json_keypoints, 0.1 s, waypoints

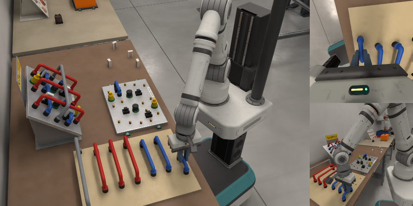R 455 227 43, 0 0 -100, 94 -34 0, 12. Base. Camera 1025 783 978, -47 -60 -64, -79 62 0
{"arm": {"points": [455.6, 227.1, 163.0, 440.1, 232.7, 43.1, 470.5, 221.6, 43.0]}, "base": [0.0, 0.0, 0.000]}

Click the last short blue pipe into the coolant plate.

{"arm": {"points": [455.9, 227.2, 183.0, 445.7, 230.7, 63.1, 464.8, 223.6, 63.0]}, "base": [-0.1, 0.0, 0.000]}
